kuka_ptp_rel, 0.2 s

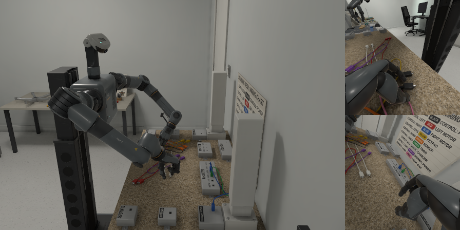R joints -16 113 -21 114 -30 17 119, 448 -334 145, -2 6 -100, 86 52 2, 15, tips 17 25 124, 25 68 125, 6 43 75, -13 40 66. L joints 48 71 -86 87 -55 70 100, 349 244 18, -49 15 -86, 14 99 10, 19, tips 15 -21 125, 25 -68 125, 6 -44 75, -13 -40 67. Torso joints 649. Base. Camera 497 -1399 808, -3 94 -34, 100 3 0

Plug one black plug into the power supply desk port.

R: PTP_REL {A1 -0.45, A2 -0.33, A3 0.58, A4 -0.30, A5 -0.60, A6 0.26, A7 0.45}
R: GRIP(14.5)
L: PTP_REL {A1 -0.35, A2 0.88, A3 0.00, A4 1.15, A5 -0.06, A6 -0.61, A7 0.39}
L: GRIP(17.8)
L: SET_thumb({thumb_x 1.4, thumb_y -3.0, thumb_z -1.2})
